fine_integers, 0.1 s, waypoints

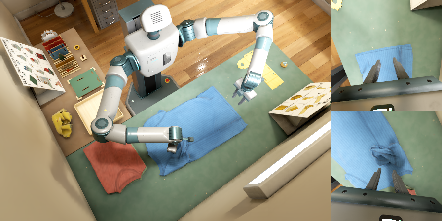R 598 -225 156, 0 0 -100, 68 -73 0, 42. L 583 268 182, 0 0 -100, 100 0 0, 46. Base. Camera 794 -418 1452, -29 20 -94, 55 83 1
59803,-22487,15572,-29177,-11561,-17,4177,58257,26771,18154,22223,22154,-9,4561,0,0,0

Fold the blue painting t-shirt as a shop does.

61644,-27310,19972,-30391,-8155,2,4577,58233,26765,18114,22134,22177,50,4561,-4,-1,5
